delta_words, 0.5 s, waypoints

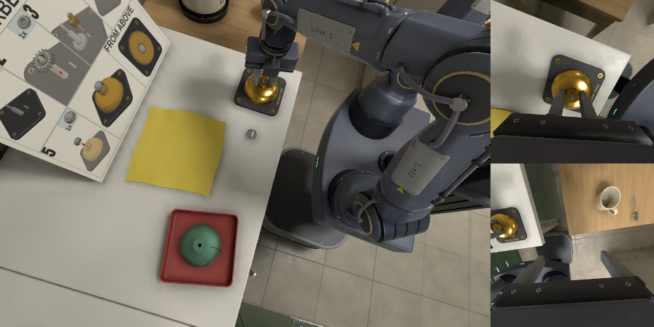R 249 401 602, 0 100 0, 34 0 94, 110. L 107 545 390, 0 100 0, 100 0 -5, 27. Base. Camera 598, 10 95 29, 99 -11 0

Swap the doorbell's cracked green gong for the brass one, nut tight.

R right 0 L right 0 open 13 B500500500
